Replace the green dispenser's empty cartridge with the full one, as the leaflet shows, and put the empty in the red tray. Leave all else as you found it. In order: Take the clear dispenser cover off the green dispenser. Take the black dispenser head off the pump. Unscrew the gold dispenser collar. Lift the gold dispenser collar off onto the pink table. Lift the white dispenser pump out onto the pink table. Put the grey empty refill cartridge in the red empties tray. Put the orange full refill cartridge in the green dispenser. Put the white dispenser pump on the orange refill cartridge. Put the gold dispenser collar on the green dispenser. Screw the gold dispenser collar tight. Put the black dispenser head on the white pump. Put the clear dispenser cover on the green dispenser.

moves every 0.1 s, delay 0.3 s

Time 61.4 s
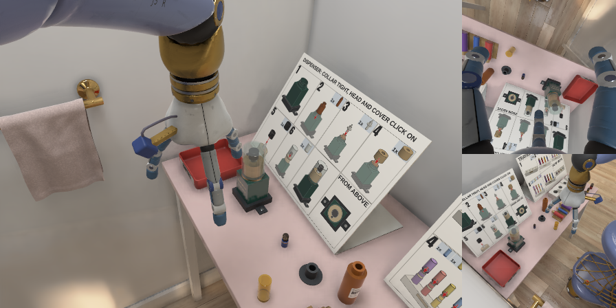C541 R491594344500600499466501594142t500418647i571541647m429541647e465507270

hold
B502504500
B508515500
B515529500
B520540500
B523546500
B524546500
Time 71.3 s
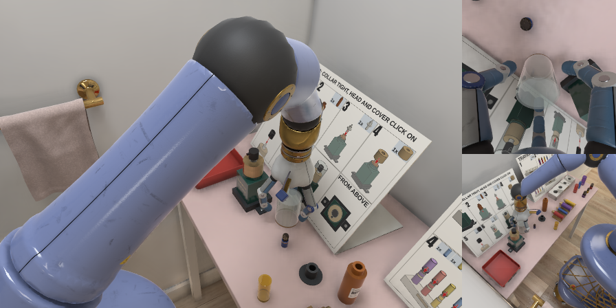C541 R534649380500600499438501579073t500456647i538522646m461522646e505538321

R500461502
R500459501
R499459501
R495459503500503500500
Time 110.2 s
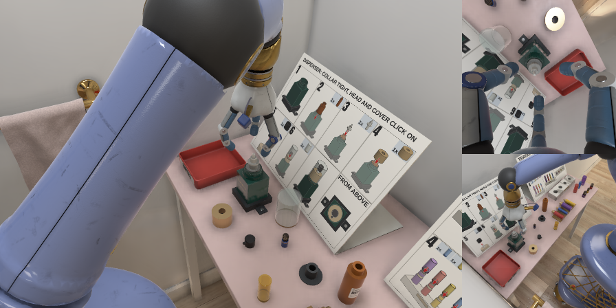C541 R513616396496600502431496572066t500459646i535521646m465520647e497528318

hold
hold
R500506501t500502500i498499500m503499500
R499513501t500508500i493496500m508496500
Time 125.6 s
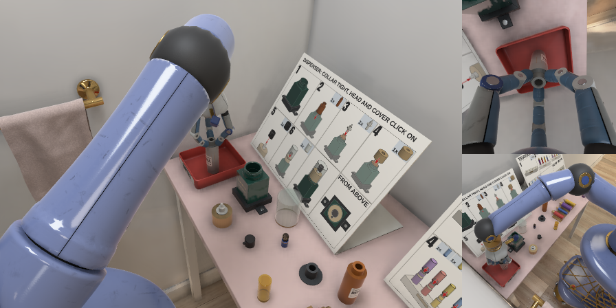C541 R488635423501600500405501532022t500480646i516509646m484509646e490549344

Rt500497501
hold
R500498500
R501488500
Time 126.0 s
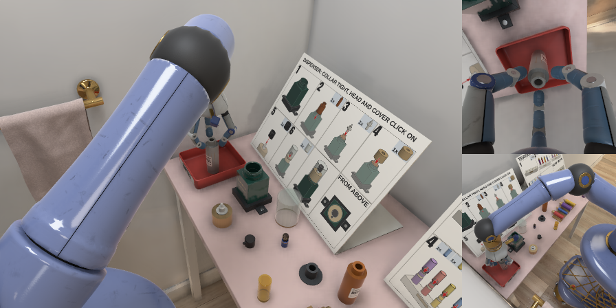C541 R488636423501600499405501532043t500471646i526515647m474515646e490549344

R501475500
R501463499
R501458497
R507463488500502500500
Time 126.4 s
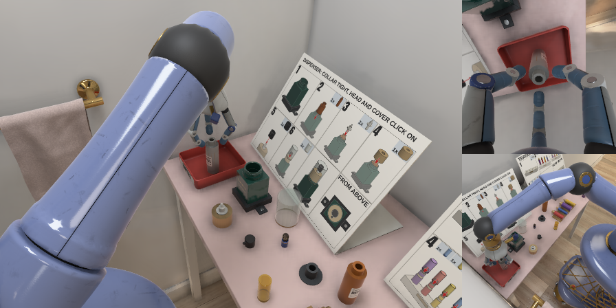C541 R488630423501600500405501532044t500470647i526515647m474515646e489546344

R515472479499504500500
R525485468499505500500
R530497460500507501500e518480465
R533501455500508501500e517481462
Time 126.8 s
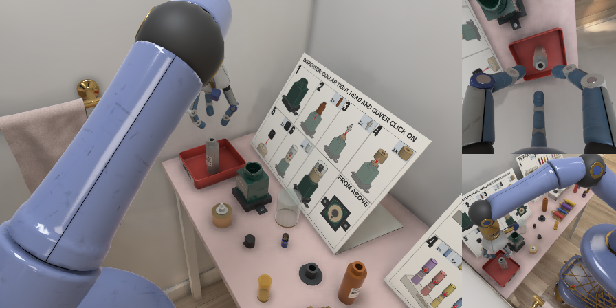C541 R490616419501600500406501534044t500470647i526515647m474515646e488540340

R534500453499508500500e513482463
R533500453499508500500
R534500453499508500500
R534500454499508500500
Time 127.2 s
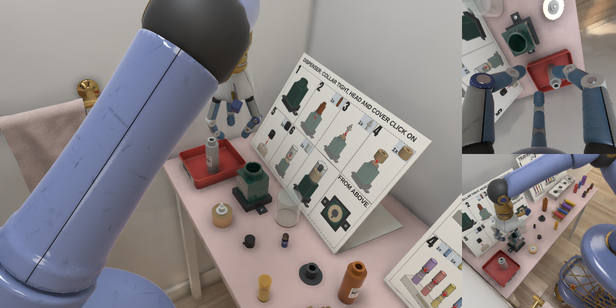C541 R504614402501600500410501543044t500470647i526515647m474515646e494531325

R533500455499508501500
R534500455499508500500
R534500455500508500500
R534500455500508500500
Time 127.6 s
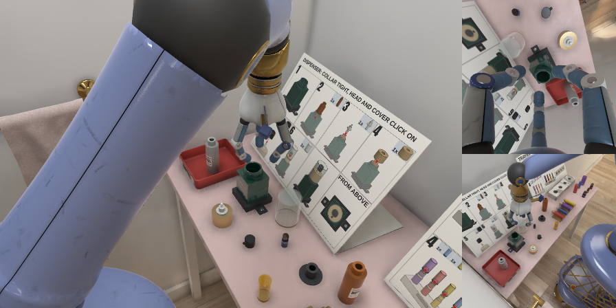C541 R520615380501600500417501555044t500470647i526515647m474515646e498523307

R534500455499508500500
R534501455499508500500
R533501456499508500500
R533500456499508500500
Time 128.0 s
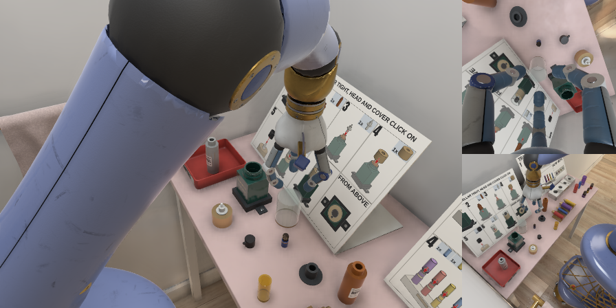C541 R533615364501600500423501564044t500470647i526515647m474515646e498520297

R533500457499508500500
R530506461500507500500
R525513468500505500500
R516523480499503500500e513511491
